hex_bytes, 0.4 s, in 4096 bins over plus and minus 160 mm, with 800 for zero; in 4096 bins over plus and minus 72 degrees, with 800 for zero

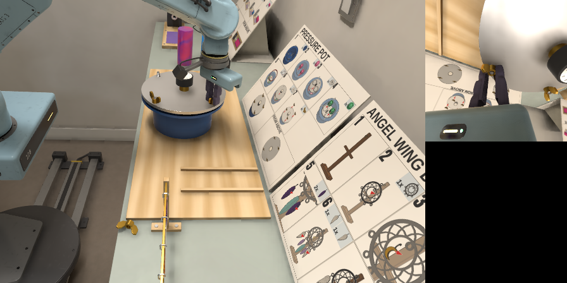R 31 413 731, 0 100 0, -70 0 71, 13. Base. Camera 549, 5 60 79, 100 -8 0

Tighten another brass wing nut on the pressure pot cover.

7E77FD8017FE8039D2FFF800800800
